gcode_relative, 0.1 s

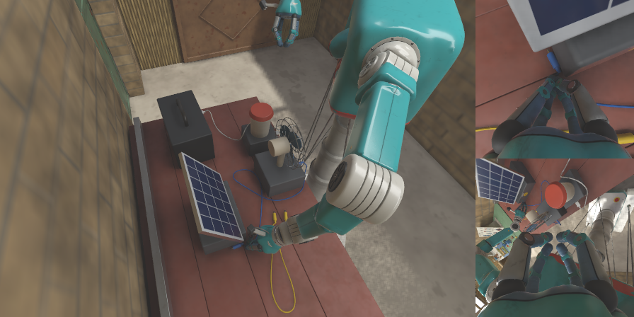R 311 48 388, -5 54 -84, -77 -56 -31, 13, tips 0 -14 123, 13 0 123, 0 13 123, -14 0 123. L 244 600 15, 60 16 -78, 71 -55 44, 0, tips 0 5 124, 6 0 128, 0 -2 126, -6 0 123. Base. Camera 189 866 848, 20 -56 -80, -95 -32 -1

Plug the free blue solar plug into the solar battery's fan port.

T1 G91 G1 X0.0 Y0.0 Z0.0 A0.0 B0.0 C0.0 S13.2
T2 G91 G1 X-2.3 Y0.4 Z-0.4 A0.0 B0.0 C0.0 S0.3
